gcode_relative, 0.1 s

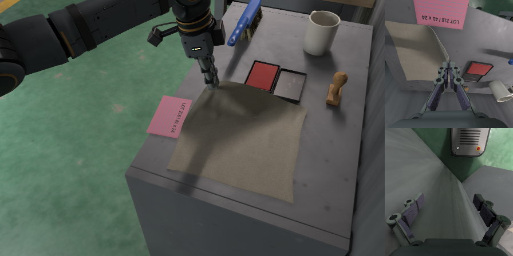R 322 -216 115, 0 0 -100, 0 100 0, 106. L 569 412 114, 22 -5 -97, 50 86 7, 2. Camera 323 -91 602, 24 61 -75, 92 -39 -3

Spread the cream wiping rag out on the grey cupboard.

T2 G91 G1 X-12.8 Y-15.0 Z-1.7 A-0.1 B0.6 C-3.3 S0.0
